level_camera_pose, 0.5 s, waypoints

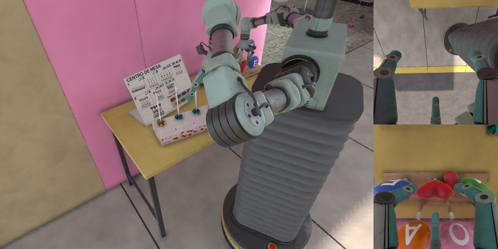R 349 826 1589, 0 100 0, -100 0 -8, 83, tips 0 -50 147, 43 25 147, -43 25 147. L 76 443 630, 0 100 0, 45 0 89, 142, tips 0 82 147, 71 -41 147, -71 -41 147. Base. Camera 988, -3 66 75, 100 4 0
R587707647500600500400500492083t500500500i500500500m500500500 L519611407500600500545500589142t500500500i500500500m500500500 B500500500

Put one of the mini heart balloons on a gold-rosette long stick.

R588719647500600500400500492083 L519611408500600500545500589142
